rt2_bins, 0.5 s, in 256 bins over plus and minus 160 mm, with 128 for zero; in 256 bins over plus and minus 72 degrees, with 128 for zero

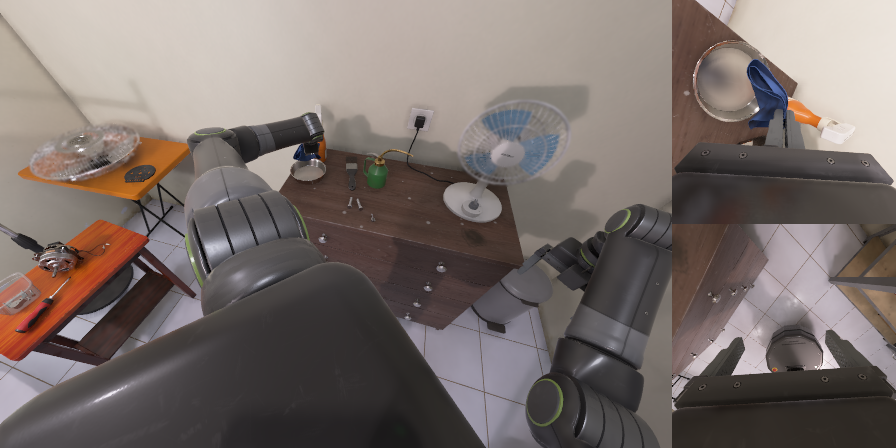R 598 44 979, 0 0 -100, 0 -100 0, 110. L 385 833 967, 22 69 -69, 19 66 73, 3. Camera 91 73 1468, 30 56 -77, 88 -48 0

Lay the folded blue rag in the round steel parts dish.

0 128 128 128 128 128 128 0 126 193 128 133 127 156 254
